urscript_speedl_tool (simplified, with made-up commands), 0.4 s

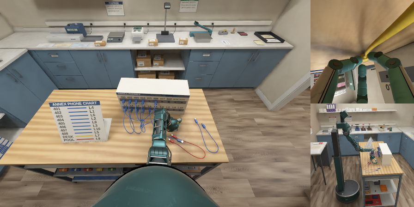R 166 784 468, 55 68 49, -10 -53 84, 14, tips 0 -8 152, 19 11 156, -14 8 152. Base. Head 0 50. Camera 807, 0 77 64, 100 0 0

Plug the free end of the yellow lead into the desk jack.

speedl(in_tool([-0.005, 0.005, -0.006, 0.00, 0.00, 0.00]), a=5)
rq_move(255)
set_thumb([0.000, 0.000, 0.000])
set_index([0.000, 0.000, 0.000])
set_middle([0.000, 0.000, 0.000])
set_base([0.000, 0.000, 0.000])
set_head([0.00, 0.00])
